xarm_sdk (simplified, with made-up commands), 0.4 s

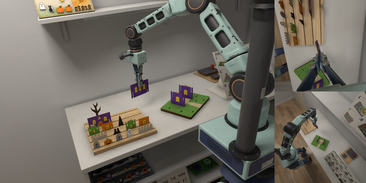R 560 197 184, 0 0 -100, 98 20 0, 3. Base. Camera -417 605 650, 83 -33 -44, -41 -91 -10
arm.set_servo_cartesian([559.5, 196.9, 183.8, 179.8, 0.0, 101.4])
arm.set_gripper_position(16)
base.move(0.0, 0.0, 0.0)

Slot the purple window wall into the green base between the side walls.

arm.set_servo_cartesian([548.5, 104.9, 199.1, 180.0, 0.1, 106.0])
arm.set_gripper_position(0)
base.move(0.0, -0.2, 0.0)
